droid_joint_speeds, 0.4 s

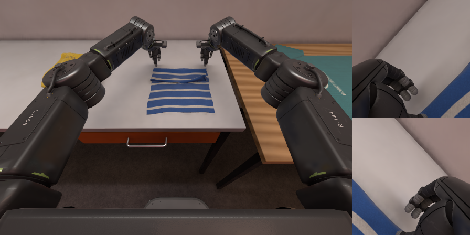R joints 86 16 -81 44 67 -58 25, 743 -136 878, 0 1 -100, 99 12 0, 27, tips 12 20 104, 17 59 105, 4 60 105, -10 60 102, -23 62 92. L joints 85 10 -78 40 64 -59 25, 743 96 878, -1 -1 -100, -99 13 0, 28, tips 13 -19 105, 18 -60 105, 3 -60 105, -11 -60 102, -23 -62 92. Torso joints 610. Base. Head 0 54. Camera 128 0 1270, 58 0 -82, 0 -100 0

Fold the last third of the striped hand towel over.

[-0.04, -0.02, 0.00, -0.03, -0.02, 0.05, 0.00, 0.67, 0.000, 0.000, 0.000, 0.000, 0.000, 0.000, 0.000, 0.000, 0.000, 0.000, 0.000, 0.000, 0.000, 0.000, 0.000, -0.04, -0.01, 0.00, -0.03, -0.02, 0.05, -0.01, 0.65, 0.000, 0.000, 0.000, 0.000, 0.000, 0.000, 0.000, 0.000, 0.000, 0.000, 0.000, 0.000, 0.000, 0.000, 0.000, 0.000, 0.000, 0.000, 0.000, 0.00, 0.00]
